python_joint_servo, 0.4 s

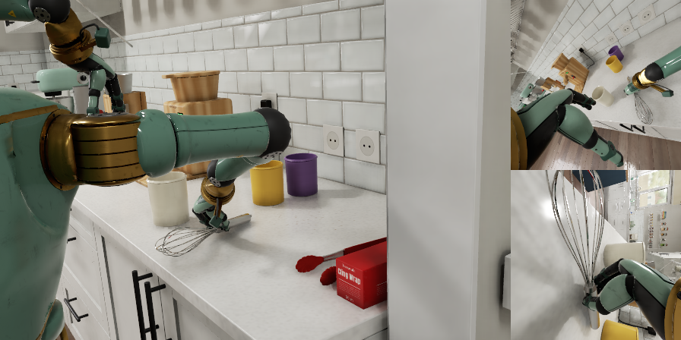R joints 88 47 65 90 -130 -19 -4, 523 -173 21, 54 -23 -81, 39 92 0, 14, tips 13 26 104, 17 52 105, 3 52 104. L joints 145 3 86 97 107 85 -87, 325 -53 290, 0 0 -100, -100 0 0, 81, tips 13 10 103, 18 -89 104, 3 -89 105. Torso joints 755. Camera -469 -483 385, 95 21 -23, 20 -98 -7
right.servo_j([1.536, 0.814, 1.143, 1.570, -2.261, -0.334, -0.072])
right.gripper.move(0.014)
right.move_thumb(0.013, 0.026, 0.104)
right.move_index(0.017, 0.052, 0.105)
right.move_middle(0.003, 0.052, 0.104)
left.servo_j([2.522, 0.048, 1.504, 1.685, 1.865, 1.488, -1.527])
left.gripper.move(0.081)
left.move_thumb(0.013, 0.010, 0.103)
left.move_index(0.018, -0.089, 0.104)
left.move_middle(0.003, -0.089, 0.105)
torso.move(0.755)

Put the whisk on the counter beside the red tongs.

right.servo_j([1.553, 0.815, 1.136, 1.579, -2.247, -0.341, -0.077])
right.gripper.move(0.000)
right.move_thumb(0.014, 0.036, 0.101)
right.move_index(0.017, 0.043, 0.103)
right.move_middle(0.004, 0.048, 0.104)
left.servo_j([2.522, 0.049, 1.504, 1.686, 1.865, 1.487, -1.526])
